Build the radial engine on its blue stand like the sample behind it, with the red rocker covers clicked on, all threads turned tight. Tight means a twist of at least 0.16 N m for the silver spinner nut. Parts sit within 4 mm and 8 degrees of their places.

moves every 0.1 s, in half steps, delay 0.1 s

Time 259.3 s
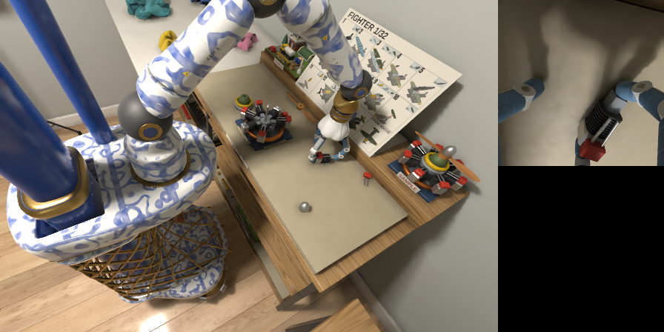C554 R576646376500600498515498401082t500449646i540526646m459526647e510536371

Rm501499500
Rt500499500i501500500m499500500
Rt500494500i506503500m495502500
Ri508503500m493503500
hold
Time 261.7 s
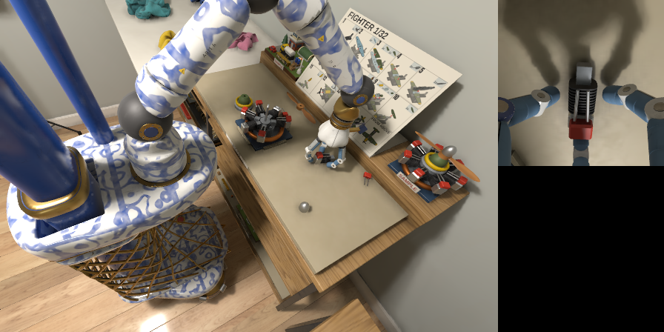C554 R573645369500600500467500406051t500467646i529517646m471517647e508534370

R498498500500504500500t500505500i494497499m506496499
R500500500t500511497i486492495m514492495
Rt500500501i500500501m500500501
Ri505503503m495503503
Rt500495502i507504503m492505503
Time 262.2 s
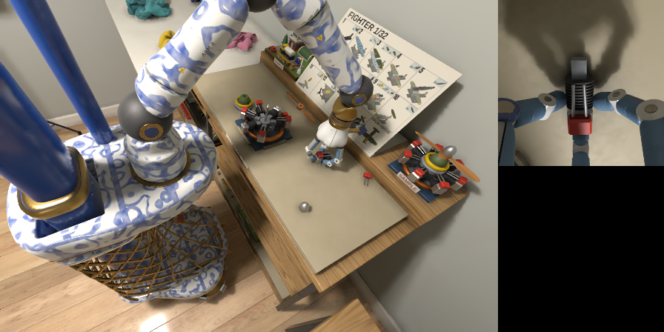C554 R573645369499600500463500407030t500475645i519511644m481511644e508534371

Rt500498501m496503501
Ri501500500m499501500
hold
hold
R500500500500498500500
R502500502t500504500i497499500m503498500
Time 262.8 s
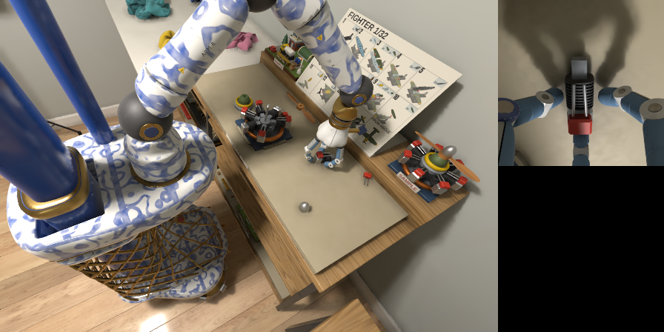C554 R573645369499600500463500407043t500471647i525514647m474515647e508534371

R502500502502498500500t500506500i495498500m505497500
Rt500506500i495498500
Rt500506500i495497500m505497500
Rt500506500i495497500m505497500
Rt500501500i500499500m502499500
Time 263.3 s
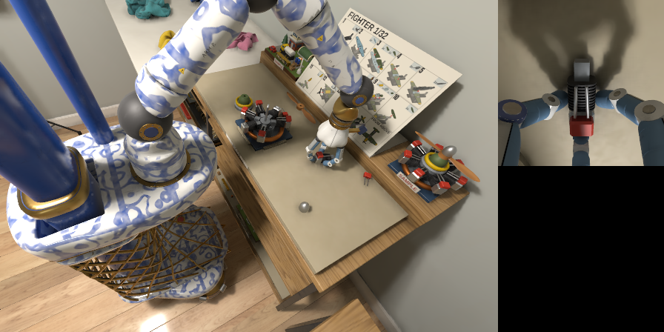C554 R573645369499600501464501407032t500477647i521513647m479512647e508534370

Rt500509496i490493495m510494495
Rt500516492i480488489m519489489
Rt500522488i473484483m525485484
Rt500521489i474484484m524486485
Ri478483485m518490489
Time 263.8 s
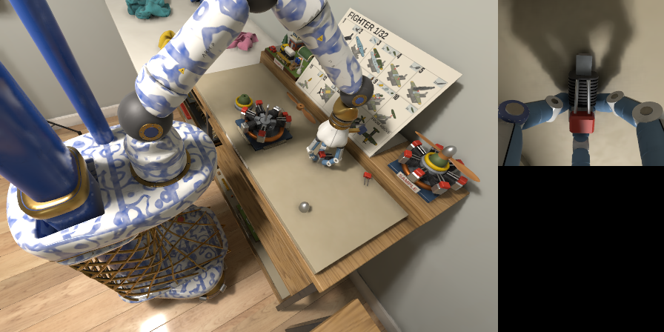C554 R573645369499600501464501407021t500481645i516512645m486508644e508534370

Rm518491490
hold
R500496500
R498482500500494500500t500516492i482484488m515493492
R492468503500486500500t500513494i486486491m511495495
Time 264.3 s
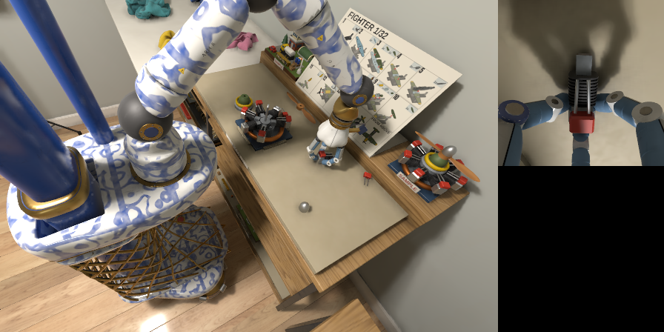C554 R573645369499600501465501406021t500481645i516512645m486508644e508534370

R479456511500468500500i486485491
R471450516500448500500
R467454518502436502500t500514493i484485489m512494494
R467462518502432502500t500517492i482483488m514493493
R469470518502432502500t500519491i480482486m516492491
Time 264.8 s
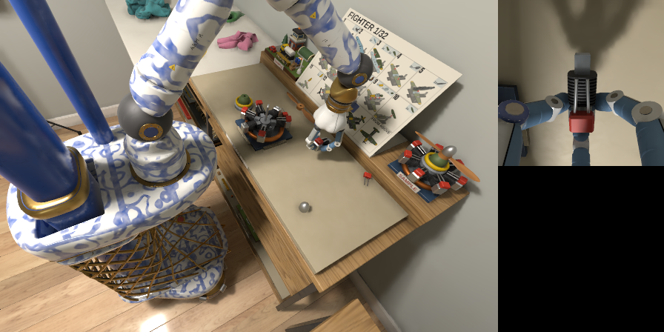C554 R566633373499600502507502400021t500481646i517511646m486508644e500527367

R469474518502432502500t500519490i479481484m517491490
R469478516504432502500
R469480516504434502500i479481485
R467482518504434502500
R467486518504432500500
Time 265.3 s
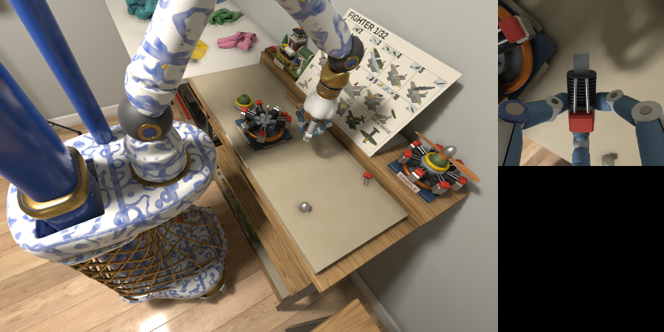C554 R557627378497600503566505425021t500481646i517511646m487508644e492522363

R467490518504432500500
R464492519504432500500t501519490i479481485m516492491
R462500521504432500500
R460512521504432500500
R462528521506436500500
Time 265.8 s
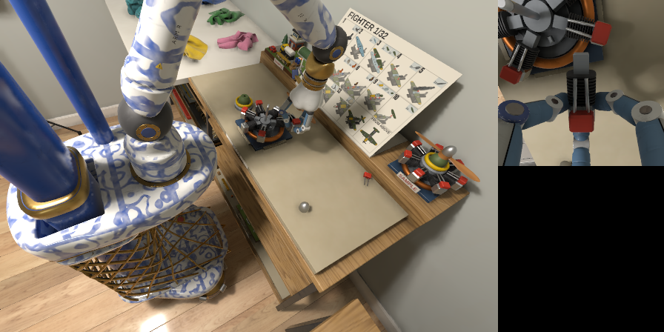C554 R547625383495600504598506481021t500481646i517511646m487508644e486518360

R469540518506442500500t501519490m515492492
R479540511504460500500
R489532507502478500500
R496516504500490500500t501517492i482482487m511494494
R498504500t501514494i486484490m506497497
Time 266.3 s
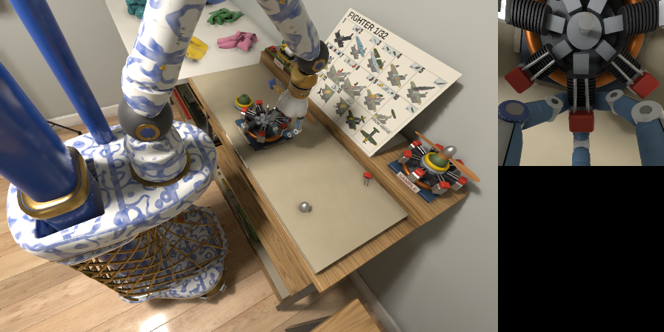C554 R541634386493600505598506520021t500481646i517510646m487508644e487519361

Rt501514493
Rt501516492i485483489
R502500500500502500500t501516492
R502506500498506500500e508502497
R502514500496512502500
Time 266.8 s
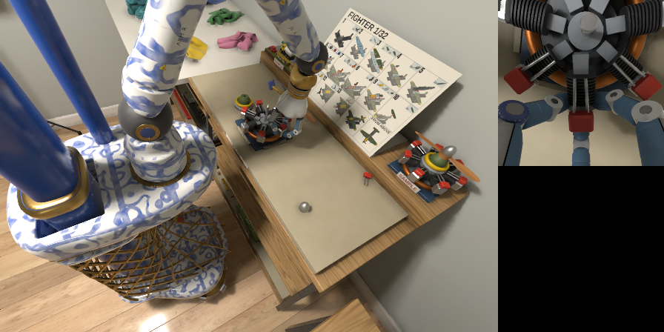C554 R541635386493600505598506519021t500481646i518510646m486508644e488519361

R500516498t501516492m505497497
R500514500
R500514500
R500514500t501514493i486483489m505497498
Rt501516492i484482488m508495496
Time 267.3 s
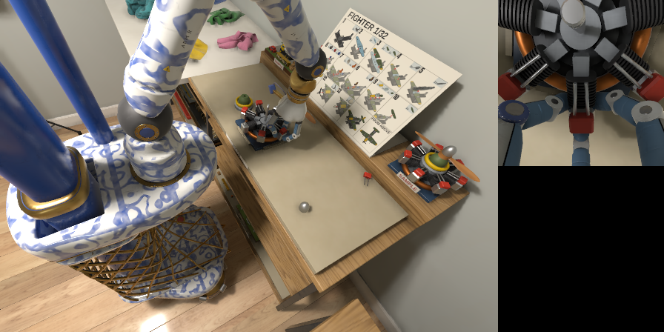C554 R541639386492600504599507514021t500481646i517511646m486508644e491520361

Rt501514493i486483489m505497498
Rt501516492i484482488m508496497
Rt501514493i486483489m505497498
Rt501517491i482481487m509495496
Rt501520490i480480485m511494495
Rt501516492i483484488m509495495
Rt500505498i494494497m503498499
Rt500499500i501500500m499500500
Rt500498500i501500500m498501500
Rt500498500i502500500m498501500
Rt500498500i502500500m498501500
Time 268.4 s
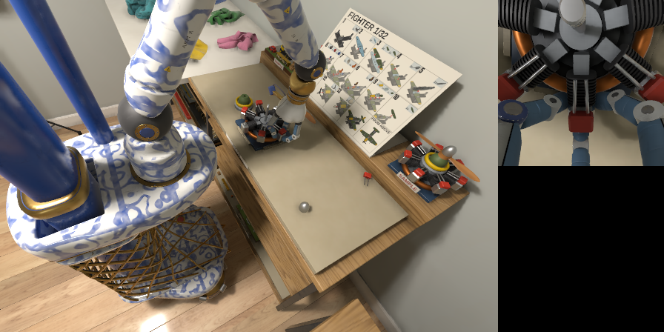C554 R541639386493600503599507515024t500479646i519512646m485508645e491521361

Rt500495500i504502500m495503500
Rt500494500i506502500m494504501
R500498500i506502500m494504501
Ri503501501
Rt500500501i500500501m497501501
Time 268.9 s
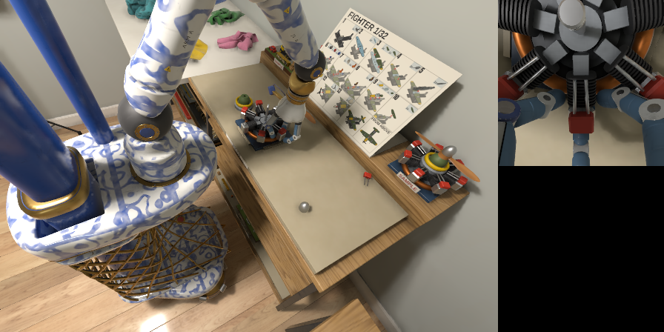C554 R541639386493600503599507515037t500472646i524514646m479512645e491521361

R500500500m498501501
Rt500501500
hold
hold
R502494498
R504486496
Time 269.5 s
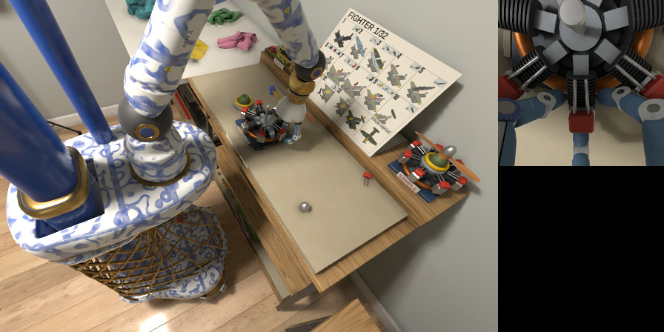C554 R541639386493600503599507515039t500473646i524514647m476514647e491521361

R504476496
R504468498t500497500i502501500m497502500
R502464498t500491500i507504500m493504500
R498458502t500486500i512507500m488507500
R491446513500498500500t500483500i515509500m485508500
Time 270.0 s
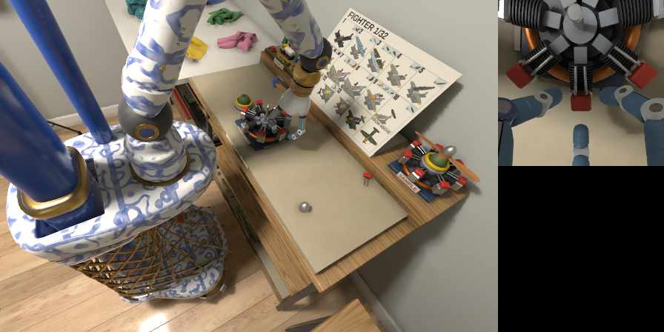C554 R542631386493600504599507514049t500467646i528516647m472516647e488519360

R482434529500494498500t500487500i512507500m488507500
R466438550500490498500t500492500m492505500
R457450567498488498500
R452468579498486498500
R448482582500482498500
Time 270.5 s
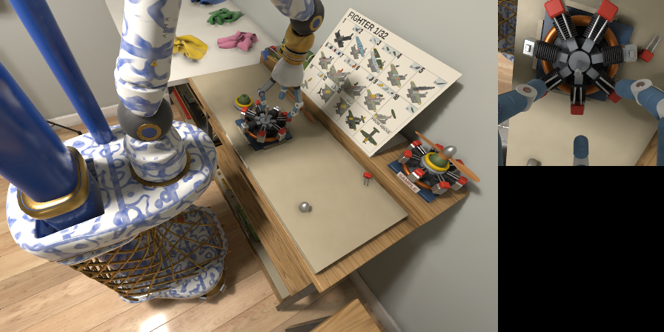C554 R534616398495600502597505522081t500451647i542524647m458524647e477515360

R446494582500482496500
R446504582500482496500
R448516582500484498500
R450526581500486498500
R452540575500486498500
